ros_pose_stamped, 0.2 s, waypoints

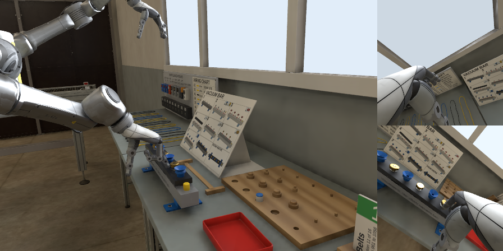R 397 -510 97, 0 0 -100, 98 -20 0, 72, tips 9 -10 133, 16 109 135, 7 47 80, -11 44 71. L 674 -29 506, 0 0 -100, -100 0 0, 104, tips 9 10 133, 25 -112 135, 6 -113 135, -11 -113 131. Camera 85 -1242 415, 51 82 -24, 84 -54 -5
right_pose: {position: {x: 0.3970, y: -0.5096, z: 0.0974}, orientation: {x: -0.776, y: -0.631, z: 0.001, w: 0.000}}
right_gripper: {position: 0.0721}
right_thumb: {thumb_x: 0.0087, thumb_y: -0.0103, thumb_z: 0.1327}
right_index: {index_x: 0.0162, index_y: 0.1087, index_z: 0.1353}
right_middle: {middle_x: 0.0071, middle_y: 0.0473, middle_z: 0.0798}
right_ring: {ring_x: -0.0110, ring_y: 0.0438, ring_z: 0.0711}
left_pose: {position: {x: 0.6738, y: -0.0294, z: 0.5057}, orientation: {x: 0.707, y: -0.707, z: -0.001, w: 0.000}}
left_gripper: {position: 0.1037}
left_thumb: {thumb_x: 0.0088, thumb_y: 0.0099, thumb_z: 0.1331}
left_index: {index_x: 0.0249, index_y: -0.1125, index_z: 0.1348}
left_middle: {middle_x: 0.0065, middle_y: -0.1126, middle_z: 0.1353}
left_ring: {ring_x: -0.0114, ring_y: -0.1132, ring_z: 0.1313}

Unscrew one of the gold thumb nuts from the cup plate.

right_pose: {position: {x: 0.3977, y: -0.5172, z: 0.0970}, orientation: {x: -0.776, y: -0.631, z: 0.001, w: 0.001}}
right_gripper: {position: 0.0727}
right_thumb: {thumb_x: 0.0084, thumb_y: -0.0103, thumb_z: 0.1327}
right_index: {index_x: 0.0162, index_y: 0.1124, index_z: 0.1340}
right_middle: {middle_x: 0.0070, middle_y: 0.0467, middle_z: 0.0804}
right_ring: {ring_x: -0.0110, ring_y: 0.0438, ring_z: 0.0704}
left_pose: {position: {x: 0.6739, y: -0.0296, z: 0.5057}, orientation: {x: 0.707, y: -0.707, z: -0.001, w: 0.000}}
